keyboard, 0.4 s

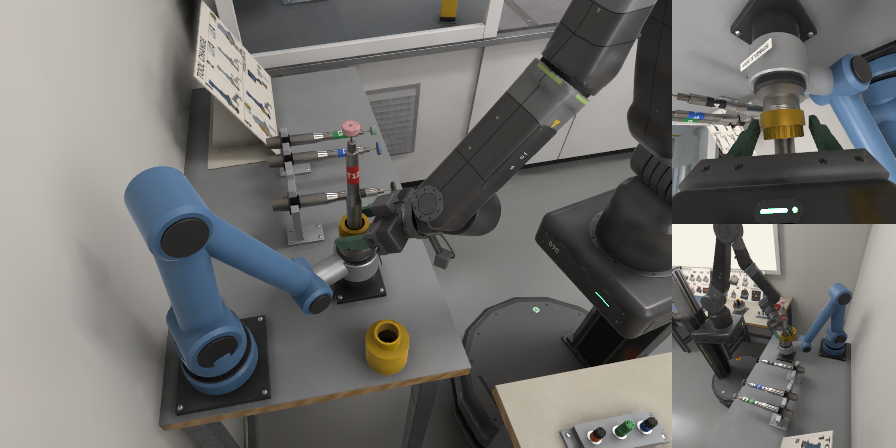R -5 595 522, -73 57 38, -46 -1 -89, 70. Camera 758, -4 75 67, 100 6 0

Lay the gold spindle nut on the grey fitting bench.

> f1 w1 e33
